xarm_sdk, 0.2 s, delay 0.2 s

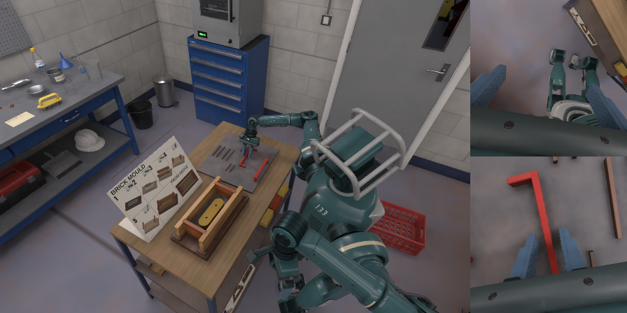R 279 -578 30, 20 31 -93, 83 -55 0, 30. L 320 266 403, 0 0 -100, 0 -100 0, 110. Base. Camera 474 570 1135, -8 -72 -69, -99 11 0
right.set_servo_cartesian([279.0, -577.9, 29.8, -179.9, -21.6, 56.3])
right.set_gripper_position(228)
left.set_servo_cartesian([320.3, 266.5, 403.4, 180.0, 0.0, 0.0])
left.set_gripper_position(850)
base.move(0.0, 0.0, 0.0)

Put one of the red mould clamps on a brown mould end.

right.set_servo_cartesian([278.8, -578.1, 29.9, -180.4, -21.8, 56.5])
right.set_gripper_position(0)
base.move(0.0, -0.1, 0.0)
